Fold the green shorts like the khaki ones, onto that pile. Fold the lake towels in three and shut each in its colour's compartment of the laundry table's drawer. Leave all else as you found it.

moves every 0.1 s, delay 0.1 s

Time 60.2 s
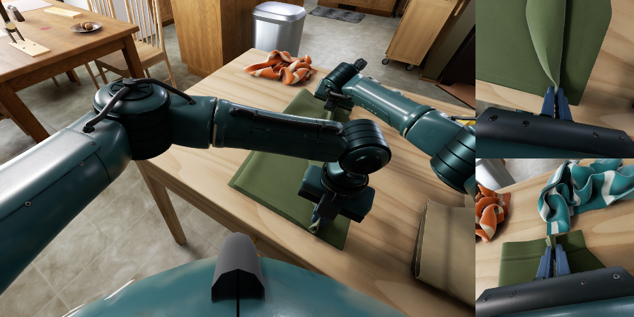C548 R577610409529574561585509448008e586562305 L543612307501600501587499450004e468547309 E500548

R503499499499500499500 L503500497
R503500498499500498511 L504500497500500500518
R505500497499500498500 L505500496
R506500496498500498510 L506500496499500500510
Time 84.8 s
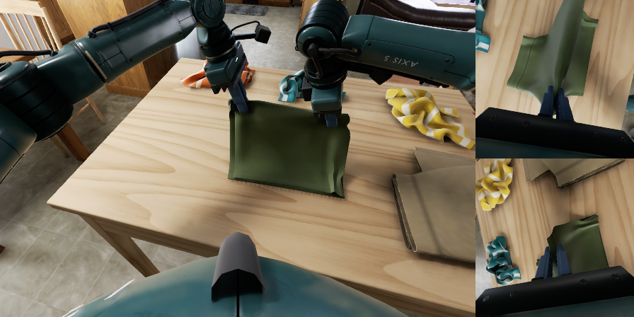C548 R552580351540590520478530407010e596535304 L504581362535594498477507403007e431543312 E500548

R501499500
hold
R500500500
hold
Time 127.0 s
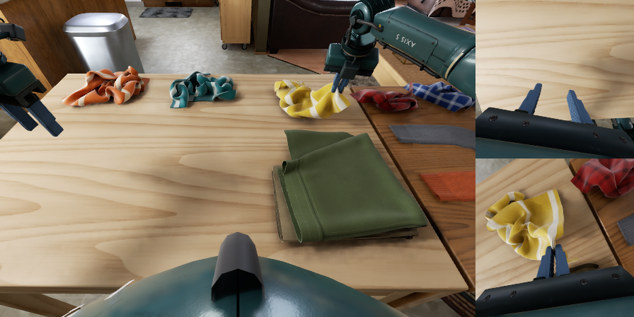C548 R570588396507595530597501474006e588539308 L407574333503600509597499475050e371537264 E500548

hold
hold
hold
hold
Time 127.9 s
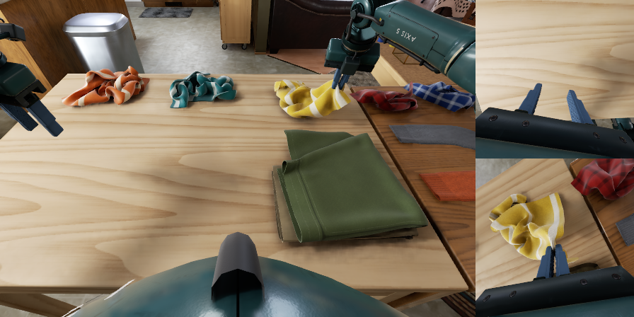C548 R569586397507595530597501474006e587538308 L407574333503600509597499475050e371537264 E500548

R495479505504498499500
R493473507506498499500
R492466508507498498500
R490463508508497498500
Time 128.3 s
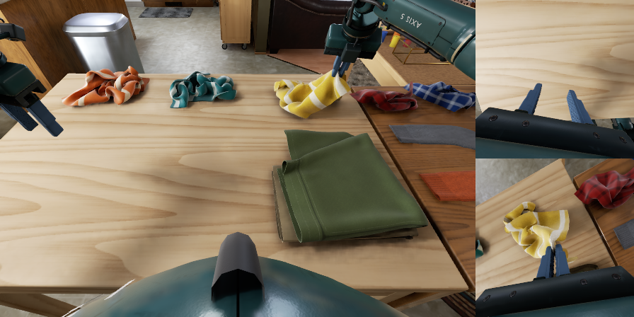C548 R567577399508593536597501477006e587535308 L407574333503600509597499475050e371537264 E500548

R489461507508497498500
R491462506508497498500
R490462504508497498500
R490461503508497499500
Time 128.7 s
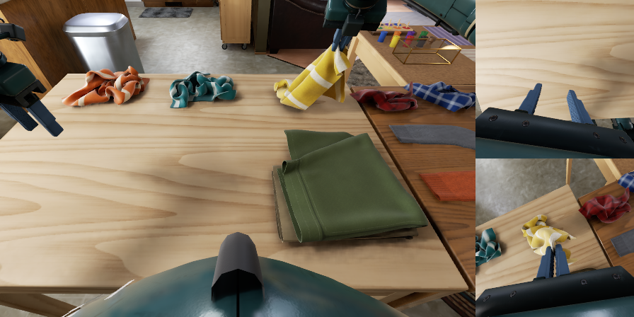C548 R562560402508588548598501481006e586528308 L407574333503600509597499475050e371537264 E500548

R490461501508496499500
R491461501509496499500
R491460500509496499500
R491460500509496499500
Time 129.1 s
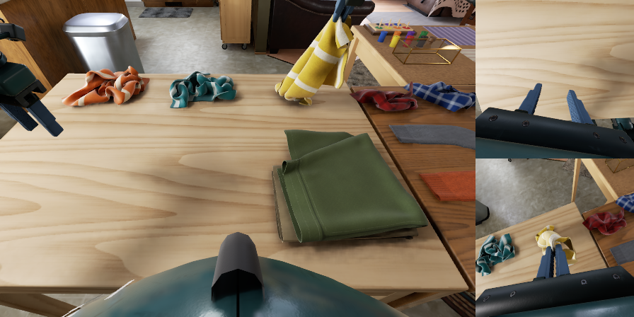C548 R558543402507581559599501486006e587522306 L407574333503600509597499475050e371537264 E500548

R491459500509495499500
R492460500509495499500
R492460500509495500500
R491461500509496500500
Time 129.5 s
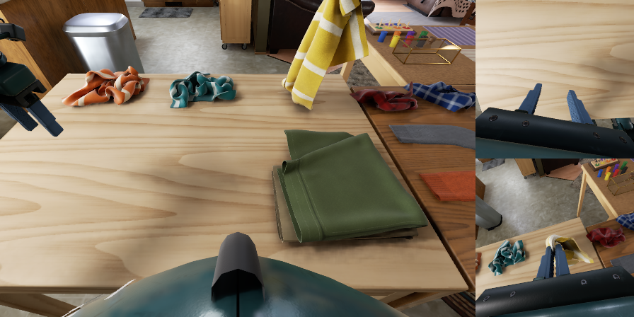C548 R555526402504572569600501494006e588516304 L407574333503600509597499475050e371537264 E500548

R492464500508496499500
R493469501507496499500
R496476501506497500500
R497484500504498500500
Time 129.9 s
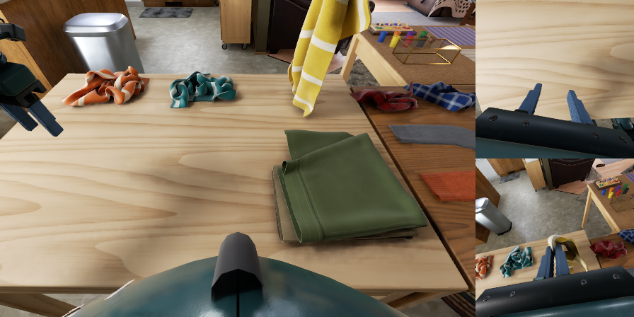C548 R551511402500564577600501499006e587511303 L407574333503600509597499475050e372537264 E500548

R498492500
R499497500501500500500
hold
hold
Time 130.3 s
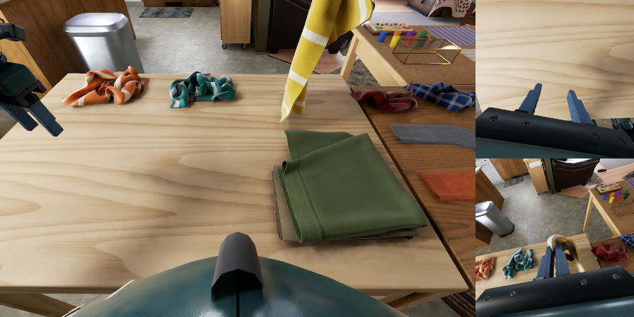C548 R551508402499562579600501500006e586510303 L407574333503600509597499475050e372537264 E500548

hold
hold
hold
hold
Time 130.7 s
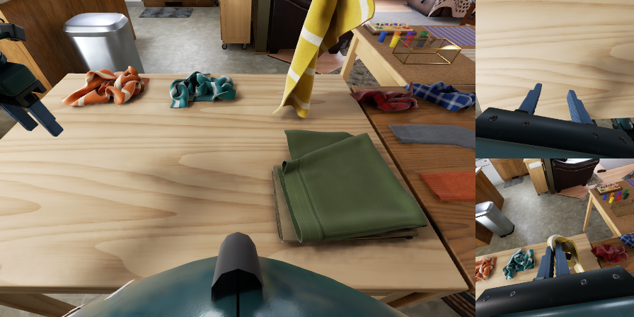C548 R551508402499562579600501500006e586510303 L407574333503600509597499475050e371537264 E500548

hold
R500499500 L500499500
R500496500e500494499 L500496500e500496500
R500489500e500487499 L500490500e500489500
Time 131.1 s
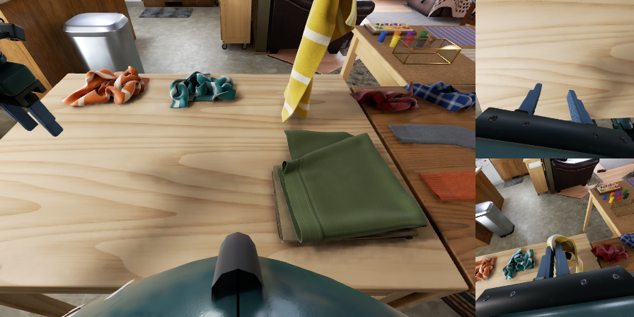C548 R551508402499562579600501500006e586510303 L407573333503600509597499475050e371537264 E500548

R500483500e500482500 L500483500e500483500
R500478499e499479500 L500478500e500480501
R500476500e497478500 L500475500e501480501
R500478500e498480501 L500478500e500481501
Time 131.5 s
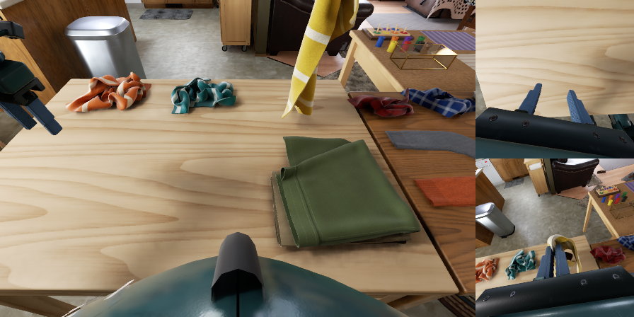C548 R551507402499562579600501500006e586510302 L407572333503600509597499475050e371537265 E500548

R499479500e499480501 L500480500e500481500
R500479500e500480500 L500480500e500480500
R500480500e500480500 L500480500e500480500
R500482500e501481500 L500482500e500481500
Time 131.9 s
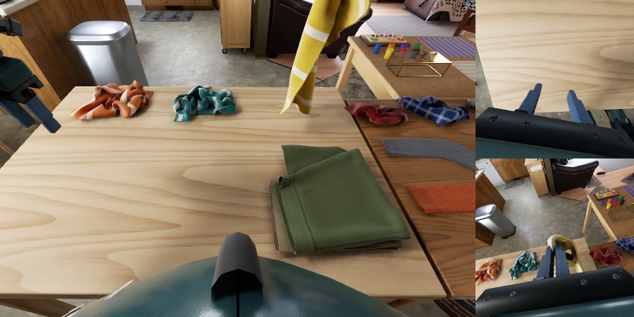C548 R551506402499562579600501500006e585509302 L407571334503600509597499475050e372537265 E500548

R500481500e501481500 L500482500e500480500
R500480500e500480500 L500480500e500480500
R500481499e500481500 L500481499e500481500
R500483500e500482500 L500483500e500482500
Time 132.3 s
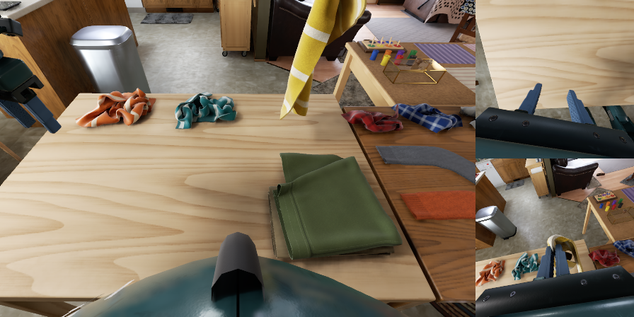C548 R551506402499562579600501500006e585509302 L407572334503600509597499475050e372537265 E500548

R500483500e500483500 L500483500e500483500
R500482500e500483501 L500483500e500483500
R500481500e500481501 L500482500e500482500
R500481500e501480500 L500481500e500480500
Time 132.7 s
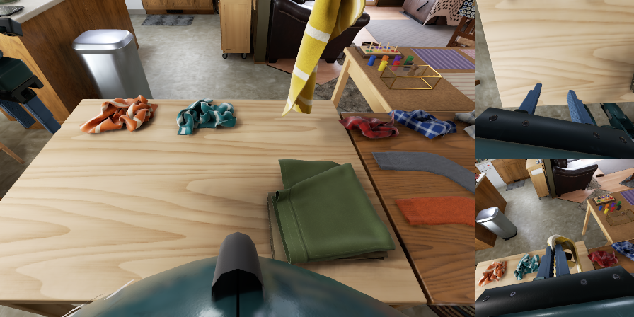C548 R551506402499562579600501500006e585509302 L407572333503600509597499475050e372537265 E500548

R500483500e502481500 L500482500e500480499
R500487499e503484500 L500487500e499482499
R500494500e502491500 L500494500e500490499
Re501498501 L500498500
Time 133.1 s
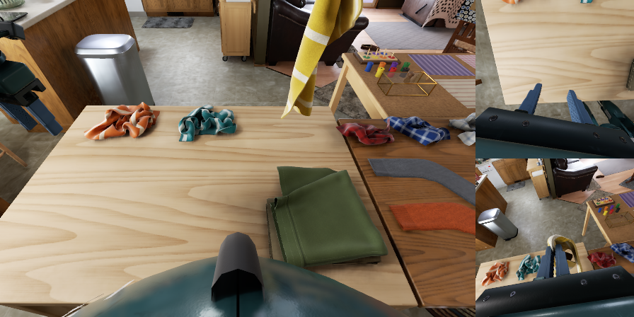C548 R551507402499562579600501500006e586509302 L407573334503600509597499475050e372537265 E500548

R500500500
hold
hold
hold
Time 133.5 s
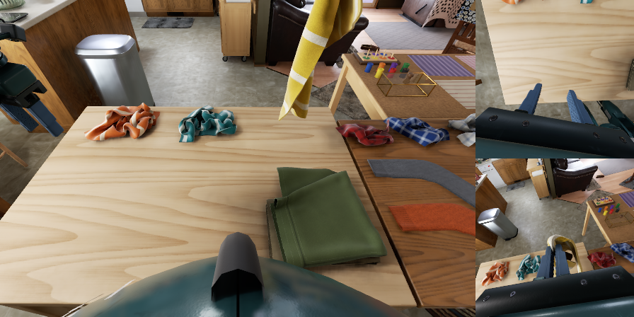C548 R551508402499562579600501500006e587509302 L407574333503600509597499475050e371537264 E500548

hold
hold
hold
hold
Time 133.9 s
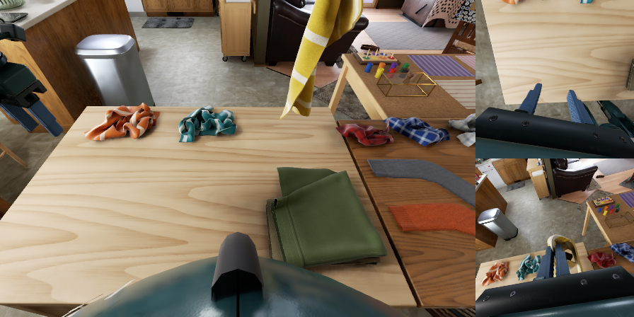C548 R551508402499562579600501500006e587509302 L407574333503600509597499475050e371537264 E500548

hold
hold
hold
hold
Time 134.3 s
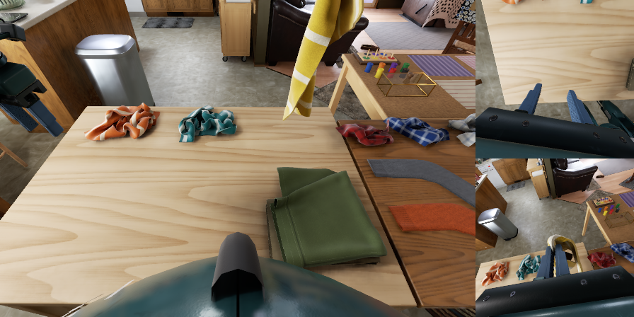C548 R551508402499562579600501500006e587509302 L407574333503600509597499475050e371536264 E500548

hold
hold
hold
hold
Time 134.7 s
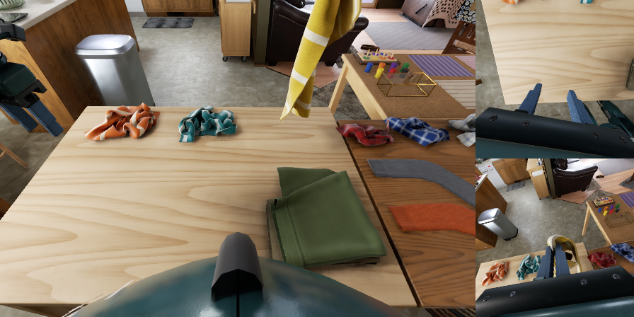C548 R551508402499562579600501500006e587509302 L407574334503600509597499475050e371536264 E500548

hold
hold
hold
hold
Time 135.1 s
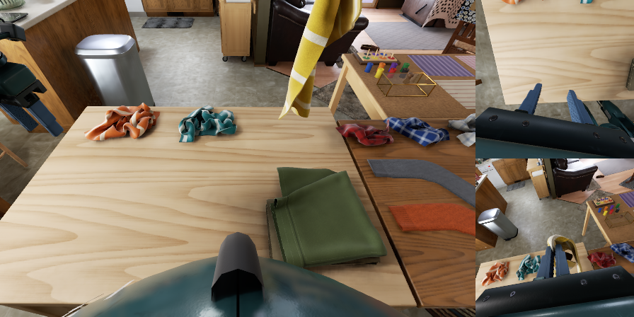C548 R551508402499562579600501500006e587509302 L407574334503600509597499475050e371536264 E500548

hold
hold
hold
hold
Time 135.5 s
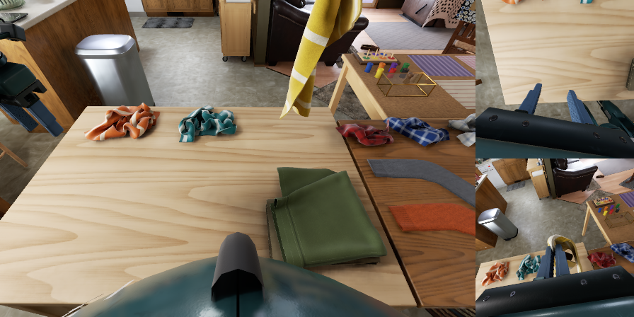C548 R551508402499562579600501500006e587509302 L407574334503600509597499475050e371536264 E500548

hold
hold
hold
hold
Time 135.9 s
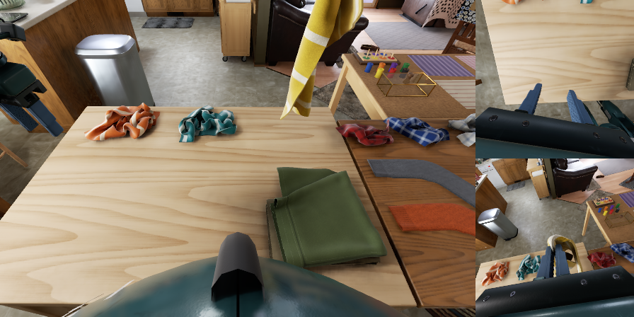C548 R551508402499562579600501500006e587509302 L407574333503600509597499475050e371536264 E500548

hold
hold
hold
hold
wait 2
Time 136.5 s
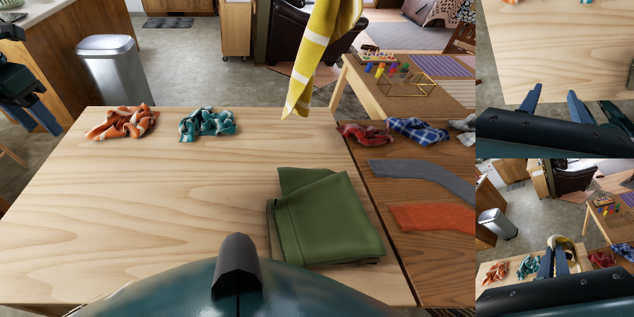C548 R551508402499562579600501500006e587509302 L407574333503600509597499475050e371536264 E500548

hold
hold
hold
hold
